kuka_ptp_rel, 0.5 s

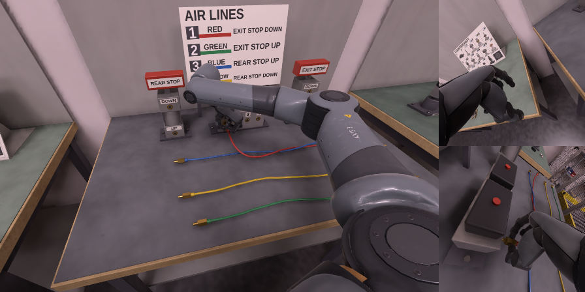R joints 71 58 -69 79 78 -111 158, 624 -340 42, 10 14 -98, -55 -82 -17, 4, tips 17 31 107, 25 58 109, 6 45 63, -14 43 57. L joints 45 141 -48 144 99 -33 37, 439 373 163, 0 0 -100, -100 -1 0, 38, tips 17 -9 123, 27 -84 125, 6 -44 75, -13 -40 67. Torso joints 578. Base. Head -28 42. Camera 124 -39 490, 66 -35 -67, -47 -88 0

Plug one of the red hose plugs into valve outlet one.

R: PTP_REL {A1 0.71, A2 -1.64, A3 -0.41, A4 -3.37, A5 0.10, A6 -0.64, A7 -1.97}
R: GRIP(0.0)
L: PTP_REL {A1 -0.03, A2 -0.05, A3 0.01, A4 -0.03, A5 -0.03, A6 -0.01, A7 0.01}
L: GRIP(38.3)
